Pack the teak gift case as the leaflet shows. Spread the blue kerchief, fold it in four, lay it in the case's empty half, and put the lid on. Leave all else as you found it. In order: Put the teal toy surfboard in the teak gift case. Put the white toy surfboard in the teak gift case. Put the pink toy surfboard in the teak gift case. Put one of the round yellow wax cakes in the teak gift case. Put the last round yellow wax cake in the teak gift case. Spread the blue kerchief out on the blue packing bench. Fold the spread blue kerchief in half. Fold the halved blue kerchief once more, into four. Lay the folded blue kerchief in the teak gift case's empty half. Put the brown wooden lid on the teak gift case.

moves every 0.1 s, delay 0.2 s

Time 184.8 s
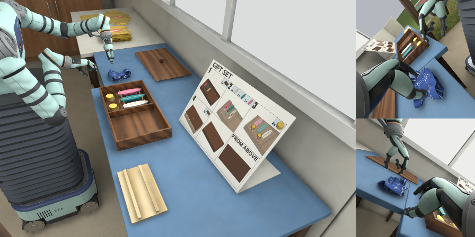C538 R392646531530588537590462519026t512513605i513566605m505537562e376653448 L409647566502600496455504589027t513488605i513433605m506463562e333622610

L500521508493507496500
L500517504495504497500
L500516501498502499500
L500515499
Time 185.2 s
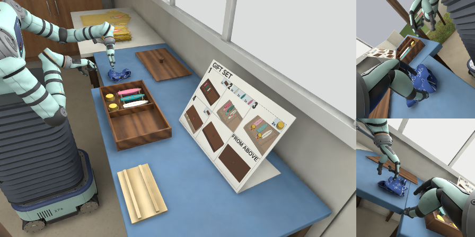C538 R392646531530588537590462519026t512513605i513566605m505537562e376653448 L409657569506599484464517592032t513491605i513430605m506463562e330629606

L499514498
L499511499
L500506499
Lt500498500i500503500
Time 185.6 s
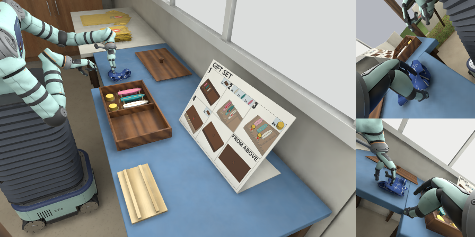C538 R392646531530588537590462519026t512513605i513566605m505537562e376653448 L409663569506599484465517592032t513491605i513430605m506463562e329631604

L500502497t500495500i500505500
L501502496t500492500i500507500
L501502495t500488500i500507500
L501503494i500507500
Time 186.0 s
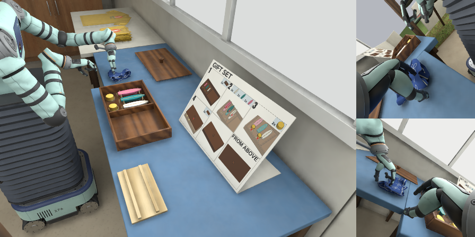C538 R392646531530588537590462519026t512513605i513566605m505537562e376653448 L410663569506599485465516592030t513492605i513434605m506463562e330631604

L501503494t500489500i500510500
L500503495t500488500i500512500
L500503496t500488500i500508500
Lt501494499i501506500
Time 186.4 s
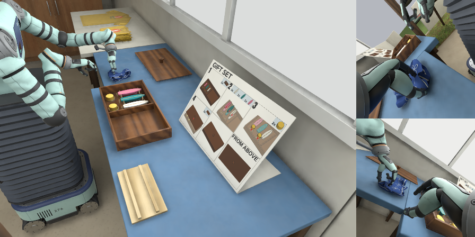C538 R392646531530588537590462519026t512513605i513566605m505537562e376653448 L410664567506599485465516592013t512481605i513447606m506463562e331631603

Lt501493499i501506500
L500501498t501493499i501506500
L500495498t500495500i500506500
L501487498t500495500i501506499
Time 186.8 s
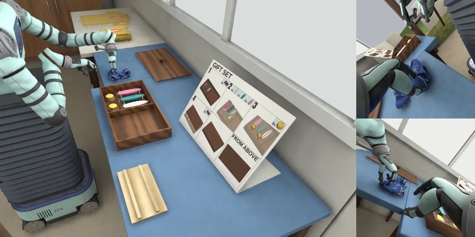C538 R392646531530588537590462519026t512513605i513566605m505537562e376653448 L410664567506599485465517592002t513473604i514453606m506463562e331632603

L501482498t500496500i501506499
L502481498t500495500i501505499
L505479497502500500500t500495500i501504499
L508476496503500501500t500493500
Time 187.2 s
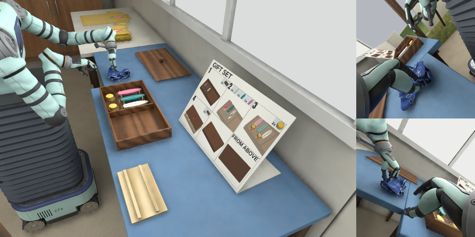C538 R392646531530588537590462519026t512513605i513566605m505537562e376653448 L412657566506599485465516592000t513470605i514458605m506463562e332629605

L510474495504500502500t500492500
L511474495505500502500t500494498i500504499
L510476496504500502500t501486495i501511496m500500499
L508480497503500501500t502481492i502518492m500500497
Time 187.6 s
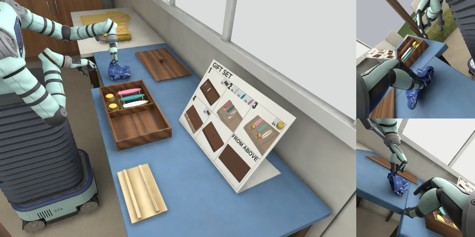C538 R392646531530588537590462519026t512513605i513566605m505537562e376653448 L416646565503600491464509593000t512469606i514457606m506463562e339622606

L504488497t503478491i504519491
L501495498501500500500m500500497
Li503518491m500500497
hold
